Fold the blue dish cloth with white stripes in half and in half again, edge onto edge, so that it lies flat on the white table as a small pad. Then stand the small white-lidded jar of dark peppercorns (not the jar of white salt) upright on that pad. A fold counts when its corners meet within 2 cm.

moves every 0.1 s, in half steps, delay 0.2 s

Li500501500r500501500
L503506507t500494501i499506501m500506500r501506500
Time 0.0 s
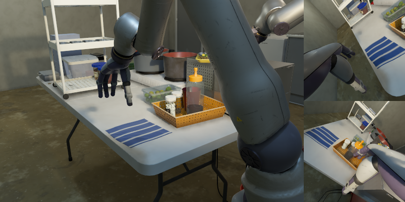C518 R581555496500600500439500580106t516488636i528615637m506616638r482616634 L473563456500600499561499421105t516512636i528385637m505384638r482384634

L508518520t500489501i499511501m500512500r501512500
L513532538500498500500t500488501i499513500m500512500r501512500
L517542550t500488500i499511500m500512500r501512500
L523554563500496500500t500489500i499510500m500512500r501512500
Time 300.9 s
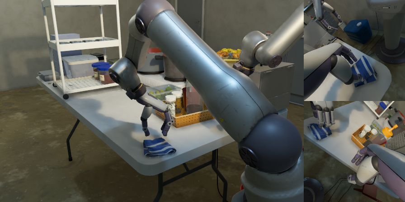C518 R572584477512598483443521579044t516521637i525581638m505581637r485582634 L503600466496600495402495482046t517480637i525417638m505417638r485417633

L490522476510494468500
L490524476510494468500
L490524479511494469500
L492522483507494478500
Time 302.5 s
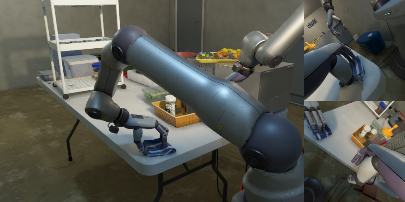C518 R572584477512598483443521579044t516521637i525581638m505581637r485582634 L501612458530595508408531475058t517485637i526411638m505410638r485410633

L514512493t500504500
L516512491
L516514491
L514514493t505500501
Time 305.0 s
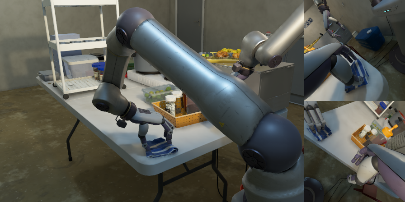C518 R572584477512598483443521579044t516521637i525581638m506581637r485582634 L505606457518597514405521476061t517488637i526411638m505410638r485410633

L519478493512498522500
L513484494509498516500
L507492497
L503498499501500503500
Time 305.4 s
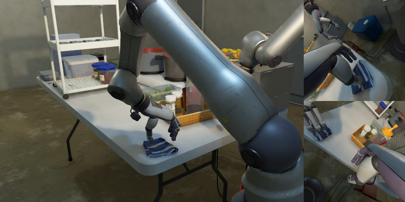C518 R572584477512598483443521579044t516521637i525581638m505581637r485582634 L508601456500597523403505475060t516487637i526411638m506410638r485410633

hold
hold
L506508502503492499500t500498500i500502500m500503500r500502500
L513516502507486500500t500496500i500505500m500506500r500505500
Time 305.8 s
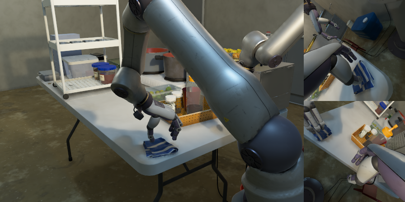C518 R572584477512598483443521579044t516521637i525581638m505581637r485582634 L509600456497597524403503475060t516487637i526411638m506410638r485410633

L518524502511480502500t500496500
L522526503512478503500t500496500i500505500m500505500r500505500
L518524502511482502500t500496500
L512522501506488502500t500498500
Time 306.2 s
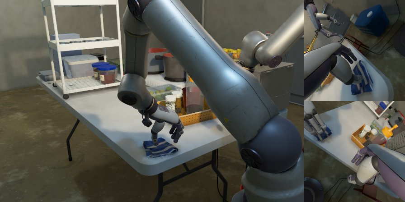C518 R572584477512598483443521579044t516521637i525581638m506581637r485582634 L512604457493595529407504464052t517483637i526415638m505415638r485414633

L506520499503494499500t500498500i500502500m500501500r500501500
L501518498i500501500
L500510500
hold
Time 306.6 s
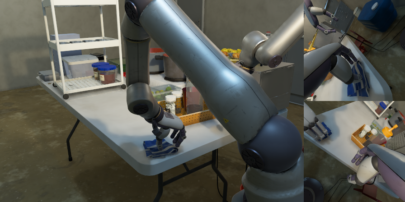C518 R572584477512598483443521579044t516521637i525581638m505581637r485582634 L514609457489594532410505456046t517481637i525418638m506418638r485417634

hold
L500500500
L500500500500498500500
L499500502500494500500
L499502502500490500500
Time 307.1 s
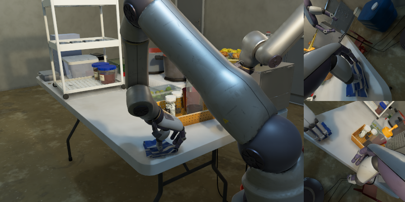C518 R572584477512598483443521579044t516521637i525581638m505581637r485582634 L514610457489594532410505456045t517480637i525418638m506418638r485417634

L494506501
L488510499
L487512498
L485512497
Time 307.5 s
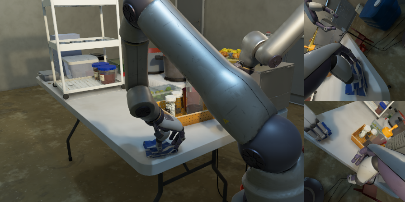C518 R572584477512598483443521579044t516521637i525581638m506581637r485582634 L513611457488594531412505452045t517480637i525418638m505418638r485417634

L485510497
L488510497
L492512497
L496514499
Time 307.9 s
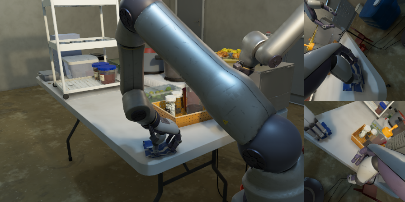C518 R572584477512598483443521579044t516521637i525581638m505581637r485582634 L510613457488594532412505452045t517480637i525418638m505418638r485417634

L498512499
hold
Lt501500500
hold
Lt501503500i500498500m500497500r500498500
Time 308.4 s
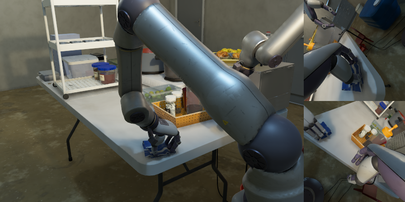C518 R572584477512598483443521579044t516521637i525581638m505581637r485582634 L509614456489594532412506452045t516479637i525417638m506418638r485417634

L496512499t501508500i501493500m500493500r499494500
L493512500t501509500i501492500
L493512500t501509500
L493510500t502508500i501494501
L494510501t502508500i501494501
hold
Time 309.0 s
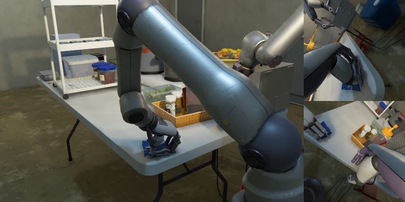C518 R572584477512598483443521579044t516521637i525581638m505581637r485582634 L509614456489594532412506452054t515483636i526413637m506411638r485411633

Lt502505500
hold
L497510501
L494508501504498493500t502503501
L493504500510500485500
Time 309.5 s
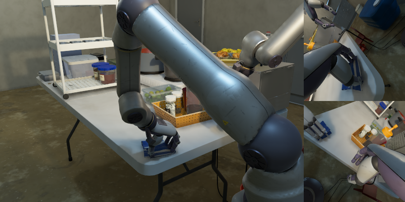C518 R572584477512598483443521579044t516521637i525581638m505581637r485582634 L508614456489594532412506452060t516487636i526411638m505411638r485411633

L492502497511504481500i500500499
L495502497511508481500t501498500m500502499r500504500
L496504495507514486500t501496500i500502500
L499506494504520491500t501496500
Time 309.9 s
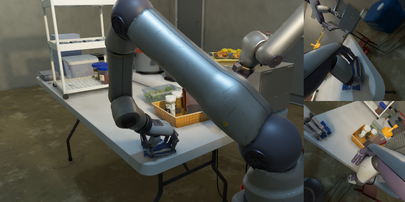C518 R572584477512598483443521579044t516521637i525581638m506581637r485582634 L507613456499593538413518454060t516487637i526408638m505411638r485411633

L499506497502514494500t501500500i500502500m500499500r500497500
Lt502502500i500502500
Lt503503501
Lt503503501
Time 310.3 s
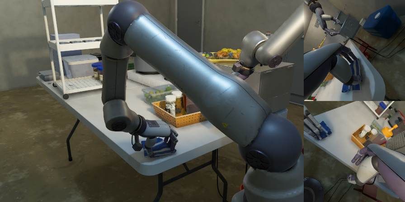C518 R572584477512598483443521579044t516521637i525581638m506581637r485582634 L507612455507592539410523464056t515484636i526411638m505412637r485413634

L502508501
L503510502497500505500t504504500
L505514503495500511500
L505514503494500513500
L503514502495500511500t505504501
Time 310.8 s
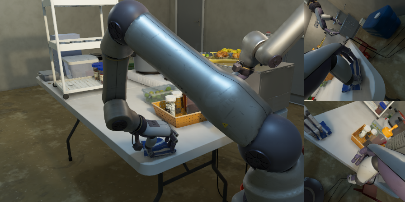C518 R572584477512598483443521579044t516521637i525581638m505581637r485582634 L507613455505592539409521463056t515484637i526412638m506412637r485411633

L503512502498500506500t505505501
Lt506505501
hold
L500510500499500497500t506505501
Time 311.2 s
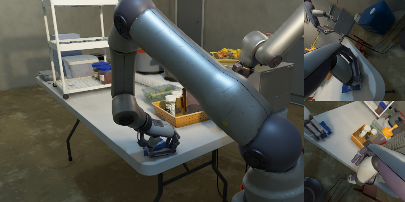C518 R572584477512598483443521579044t516521637i525581638m505581637r485582634 L508614455496593536408511463056t515484636i526412638m506412637r485411633

hold
Lt506506501
Lt504500501i500503500m500502501r500503500
L496510499t502496500i500505500m500504500r500505500
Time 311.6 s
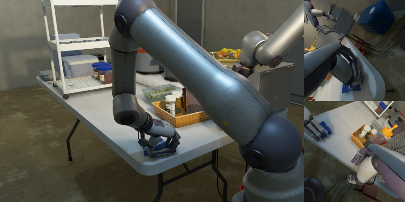C518 R572584477512598483443521579044t516521637i525581638m506581637r485582634 L508614455496594535408510463056t515485637i526412638m505412637r485411633

L496510499501498496500m500505500
L496510499t502499500i500501500m500501500r501506500
L496510499502498494500t502497500i500502500m500501500
Lt502497500r500504500
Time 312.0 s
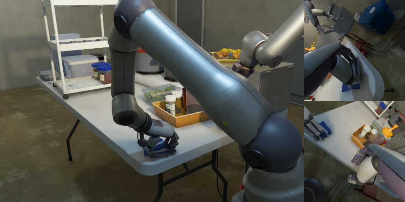C518 R572584477512598483443521579044t516521637i525581638m506581637r485582634 L507614455496594535408511462049t515481636i525416638m506416638r485416634

L497510501501498496500i500502500m500501500
Lt502498501i500502500m500502500r500502500
L499508502r500502500
Lt503498501i500502500m500502500
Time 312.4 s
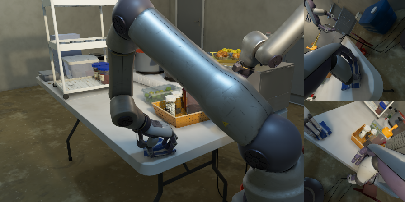C518 R572584477512598483443521579044t516521637i525581638m505581637r485582634 L506614454497593535409512460045t514478636i525418638m506416638r486420634

Lm500502500r500502500
Lr500502500
Li500501500r500502500
Lt503498500i500502500m500502500r500502500
L503496502t503494499i500504499m500503499
L503484502t503490498i500506499m500504499
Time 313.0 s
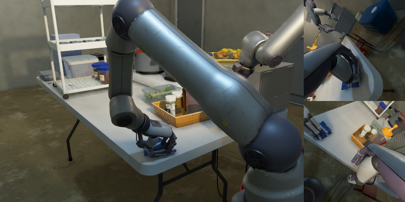C518 R572584477512598483443521579044t516521637i525581638m506581637r485582634 L506614454497593535409512460040t514477637i525420638m505419638r486424633

L505478503498502496500r500501500
L509478504491502496500t500496500m500502500r500502500
L517486507479504495500t500498500i500502500m500502500r500502500
L524492511471504493500t499502502i500501501m500503501r500504500
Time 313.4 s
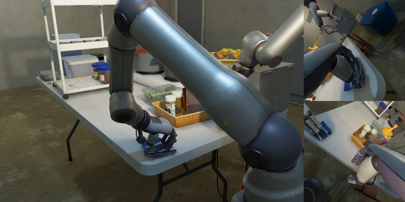C518 R572584477512598483443521579044t516521637i525581638m505581637r485582634 L507610455499594534409513461026t517468635i525426637m506423637r486426633

L525498512468504490500t500500501i499506501m500508501r500504500
L527500511467504492500i500502501m500509501r500504500
L527500511468506493500t500497500i500504500m500505500r500504500
L517500507479504495500t500497500i500504500m500503500
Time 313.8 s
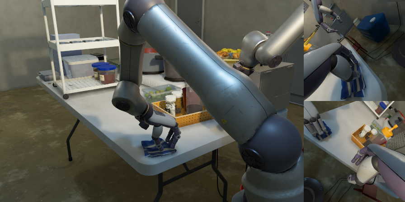C518 R572584477512598483443521579044t516521637i525581638m505581637r485582634 L512609456505599513408510461022t517468636i524430638m505429638r487430633

L508500503t500497501
Lt500499500i500501500m500501500
L500500500500500500500t500497499i500502499m500502499
Lt500498500i500501500m500501500
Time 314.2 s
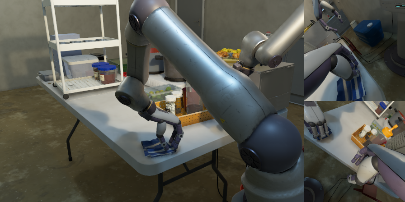C518 R572584477512598483443521579044t516521637i525581638m505581637r485582634 L516609457508600500408507462015t517465637i524434638m505434638r487433633

Li500500501m500499500
L494498498503504499500t500504500i500495500m500495500r500496500
L482498498509512501500m500495500
L469496496514518500500
L461496493517524499500i500499500
L458500494517526499500
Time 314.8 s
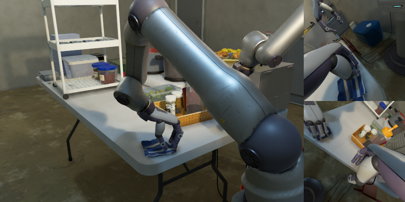C518 R572584477512598483443521579044t516521637i525581638m506581637r485582634 L514609457508600502406508467018t517466636i524431638m506431638r487430633

L458504494517526499500
L460506492519526501500
L461508493519524501500
L465510495514522500500
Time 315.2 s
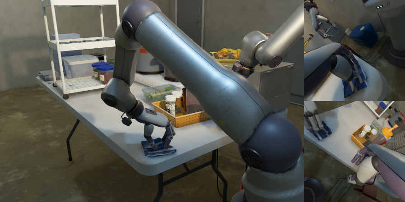C518 R572584477512598483443521579044t516521637i525581638m506581637r485582634 L505609456510598514402512486021t517467636i524430638m506430638r486429633

L473510497512518501500
L482506498507510500500
hold
hold
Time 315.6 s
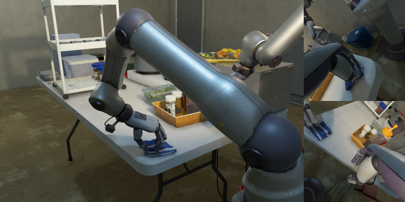C518 R572584477512598483443521579044t516521637i525581638m506581637r485582634 L498610455513596524401513504021t517467636i524430638m506430638r486429633

hold
L500510500
L499520502
L499520502
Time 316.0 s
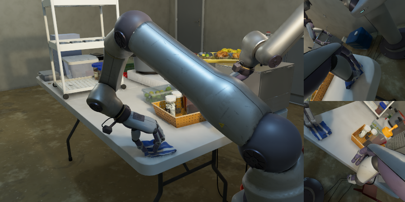C518 R572584477512598483443521579044t516521637i525581638m506581637r485582634 L497611455514596525401513506021t517467636i524430638m506430638r486429633

L500514500
L500508500
L502508501t500501501
L502506501500502500500
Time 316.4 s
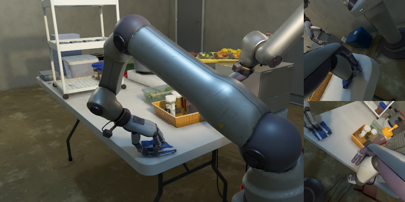C518 R572584477512598483443521579044t516521637i525581638m505581637r485582634 L497614455514596525401513506020t516467636i524430638m506430638r486429633

Lt500500501i500501500m500501500r500504500
L502508501500500500500t501495499i500504499m500502499r501506500
L504506501t501494498i500505499m500503499
L506506502t501495499
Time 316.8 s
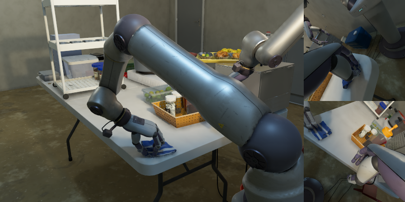C518 R572584477512598483443521579044t516521637i525581638m505581637r485582634 L496614455513596525401512506018t516465636i524431638m505430638r487432633

L506504502t501498500i500501500m500501500
L506502499r500501500
L506502499
L504502501m500501500r500501500
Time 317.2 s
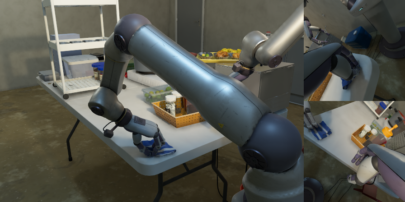C518 R572584477512598483443521579044t516521637i525581638m505581637r485582634 L497614455513596525401512506010t516461635i524435637m505432637r487435633

L504502501i500501500r500501500
hold
hold
Lm500501500r500501500
hold
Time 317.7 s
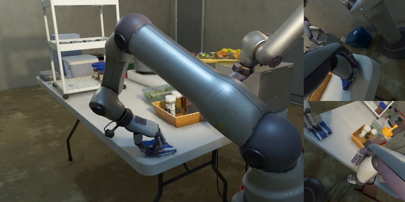C518 R572584477512598483443521579044t516521637i525581638m505581637r485582634 L498614455513596525401512506010t516461635i524436637m506434637r487437633

hold
L500496500
L500488500t501499500
L500480500
L501476498t500501500
L502478501t500501500
L502482501
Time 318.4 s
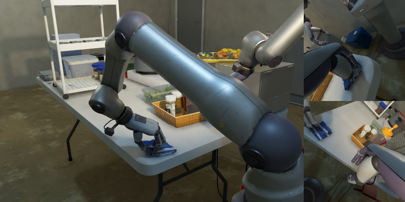C518 R572584477512598483443521579044t516521637i525581638m505581637r485582634 L498612455513596525401512506009t517460635i524436637m505434637r487438633

L500490500t500502501i500497501m500498501r500498500
Lt500499500i500499500m500499500r500500501
Lt500498500r500496500
L500500500i500501500m500501500
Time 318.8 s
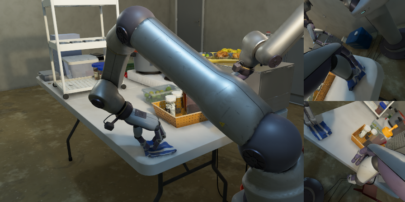C518 R572584477512598483443521579044t516521637i525581638m505581637r485582634 L498608455513596525401512506011t517462636i524435637m506434637r487437633

L502500501
L511500502493494500500t500506501i501495501m500495501r499493501
L519498503486488503500t499518501i502483501m500485501r499485501
L524498504482484505500t500525501i502477501m500478501r498480500
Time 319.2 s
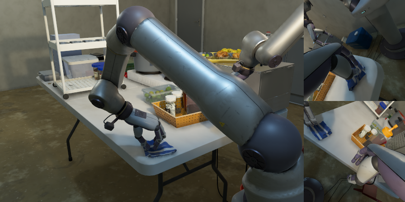C518 R572584477512598483443521579044t516521637i525581638m506581637r485582634 L498608455513596524401512505009t517460636i524435637m506434637r487433633

L527498503481484504500t500521500i502482500m500482500r499486500
L527500503482484502500r499490499
L524500504483486503500
L522502503483486503500
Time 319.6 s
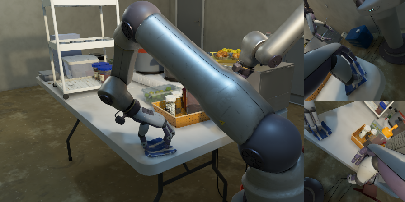C518 R572584477512598483443521579044t516521637i525581638m506581637r485582634 L504608455508599512401509492057t517485637i526412638m506411638r485413634

L522504503483486503500
L522504503483486503500
L521504505486488503500
L515508503491492503500
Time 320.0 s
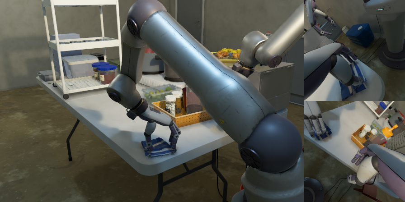C518 R572584477512598483443521579044t516521637i525581638m505581637r485582634 L509609455505600500402505481061t517488637i526410638m506409638r485409633

L507512500494496501500
L503508499
hold
hold
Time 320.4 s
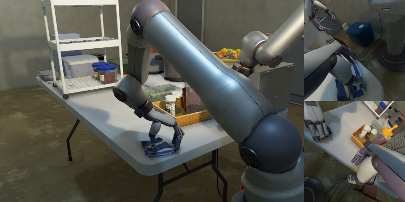C518 R572584477512598483443521579044t516521637i525581638m506581637r485582634 L511611456504600493403502475061t517488637i526410638m506409638r485409633

hold
L499510502500498500500
L501520503
L501520503
L499514502
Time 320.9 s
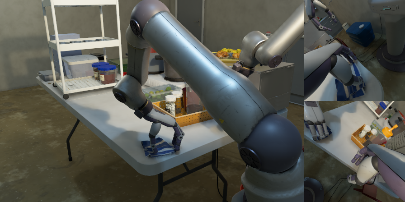C518 R572584477512598483443521579044t516521637i525581638m506581637r485582634 L511611456504600494403502474061t517488637i526410638m505409638r485409633

L500510500502498501500
hold
hold
L500506500
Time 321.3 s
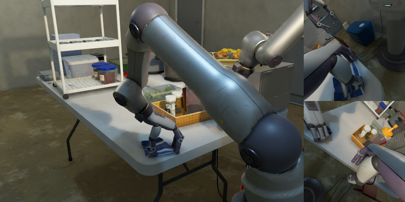C518 R572584477512598483443521579044t516521637i525581638m505581637r485582634 L511614456503600494404501473061t517487636i526410638m505409638r485409633

Lt499500501
Lt499504501i500497500m500496500r500496500
L498506499499500502500t499506501i501495500m500494500r500495500
L496508499t499507500
L494508498t499507500
L494506498t500506499
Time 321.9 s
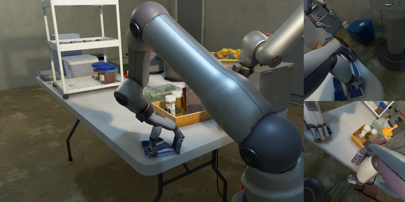C518 R572584477512598483443521579044t516521637i525581638m505581637r485582634 L511614456502600494404500473065t516489637i526408638m505406638r484406633

Lt500506499
Lt500506499m500498500
L498506499
Lm500498500
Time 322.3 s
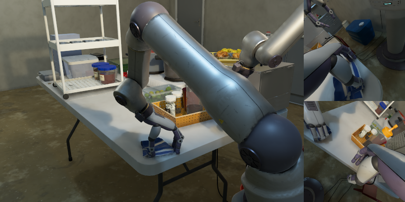C518 R572584477512598483443521579044t516521637i525581638m506581637r485582634 L510614456502600494404500473070t516492637i526405638m505405638r484405633

Lt501503500
Lm500497501
L498502499t501496501i500503500m500503501r500504500
L498490499t501490501i499509500m500509501r501510500
L500480500498502499500t500488500i499511500m500512500r501511500
L503478502497504501500t500490500i500504500m500506500r500505500
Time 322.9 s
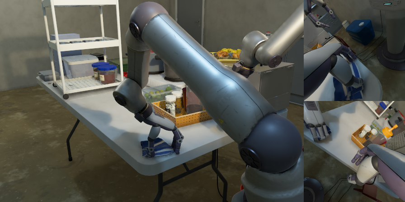C518 R572584477512598483443521579044t516521637i525581638m505581637r485582634 L510614456502600494404500473069t516492637i526407638m505406638r484407633

L506484506497506501500t500497500i500504500m500504500r500503500
L506494506496508499500t500497500m500502500r500502500
L506502506496510499500t500499499i500503499r501507500
L506506506497508501500t500500499i500501500r500501500
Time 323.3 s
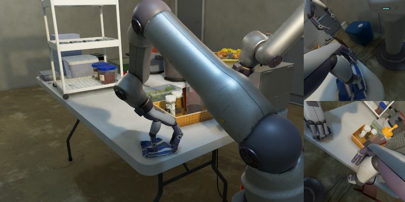C518 R572584477512598483443521579044t516521637i525581638m505581637r485582634 L511610456501600492403499477049t517482637i525416638m506416638r485415634

L503508502t500499500
L502506501498502499500
hold
L500500500500500500500
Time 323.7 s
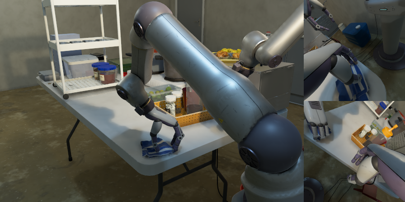C518 R572584477512598483443521579044t516521637i525581638m505581637r485582634 L512611457501599490402499481047t517480637i525417638m505417638r485417634

hold
L500502500500498500500
L498506499500492500500
L499512497500490500500
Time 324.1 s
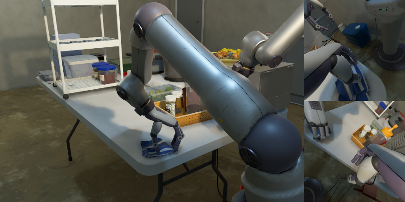C518 R572584477512598483443521579044t516521637i525581638m506581637r485582634 L512611457501599489402499482046t517479637i525417638m505417638r485417634

L501514498500494500500
L501514498
L500510500
hold
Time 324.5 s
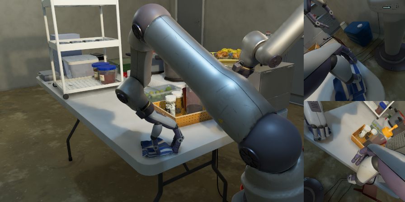C518 R572584477512598483443521579044t516521637i525581638m506581637r485582634 L512614457502599489403499477045t517480637i525417638m505418638r485417634

hold
L497506501t500504500i500497500m500495501r500496500
L496506499t500506500i500496500m500493501r500495500
L494506498t499507500m500493501
L494506498m500493501
Lt500505500m500494501
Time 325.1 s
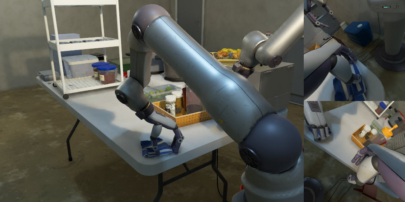C518 R572584477512598483443521579044t516521637i525581638m505581637r485582634 L512614457502599490403500477049t517481637i526415638m505416637r485414634

Lt500504500
Lm500495501
hold
Lt500502500
Lt500501500
